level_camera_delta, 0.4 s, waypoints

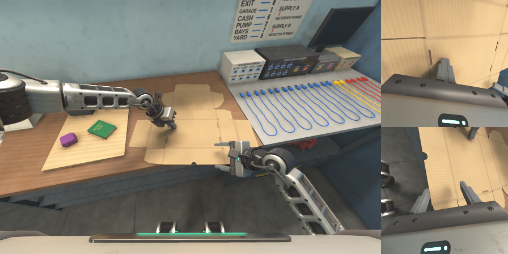R 110 471 227, -57 70 42, 1 -51 86, 73. L -80 479 382, 42 90 15, 89 -37 -27, 0. Base. Head 0 52. Camera 497, 0 79 62, 100 0 0

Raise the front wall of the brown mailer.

R496488502497500500463 L500503500500500499500 B500500500
